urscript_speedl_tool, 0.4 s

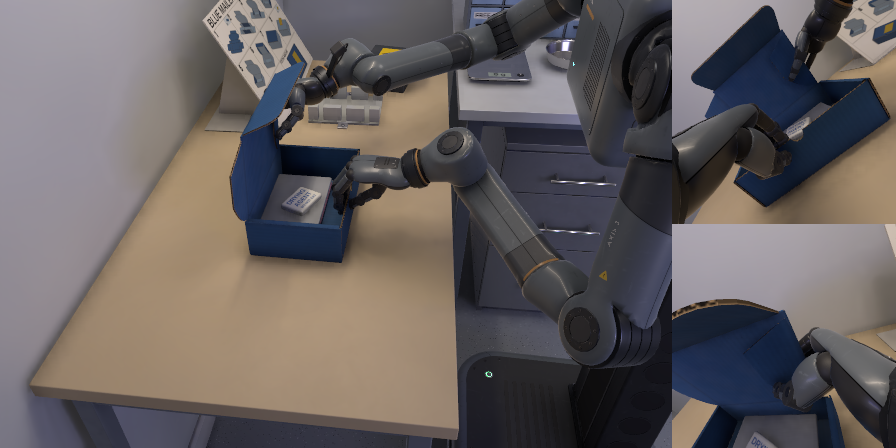R -137 560 975, -29 49 -82, -95 -3 32, 5, tips 17 31 122, 24 51 123, 6 54 123, -14 57 120. L 10 633 847, -43 90 10, 88 44 -20, 0, tips 16 -43 121, 24 -56 125, 6 -55 125, -13 -55 121. Base. Camera 699, -2 63 78, 100 3 0

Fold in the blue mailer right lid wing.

speedl(in_tool([0.000, 0.000, 0.000, 0.00, 0.00, 0.00]), a=5) # right
rq_move(255) # right
set_thumb([0.001, 0.008, -0.005]) # right
set_index([-0.003, -0.011, -0.003]) # right
set_middle([0.000, -0.010, -0.003]) # right
set_ring([0.000, 0.000, 0.000]) # right
speedl(in_tool([0.002, -0.011, -0.020, 0.03, 0.01, 0.00]), a=5) # left
rq_move(255) # left
set_thumb([0.000, 0.000, 0.000]) # left
set_index([0.000, 0.000, 0.000]) # left
set_middle([0.000, 0.000, 0.000]) # left
set_ring([0.000, 0.000, 0.000]) # left
set_base([0.000, 0.000, 0.000])
